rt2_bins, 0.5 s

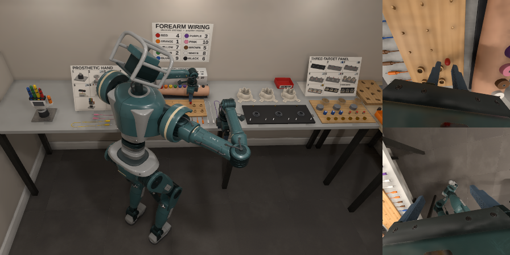R 290 -343 1023, 0 0 -100, -71 -70 0, 110. L 592 77 864, 0 0 -100, 92 39 0, 27. Base. Camera -707 -774 2120, 60 38 -71, 59 -81 6

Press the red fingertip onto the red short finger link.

0 128 128 128 128 128 128 0 131 129 121 128 128 128 193 128 128 128
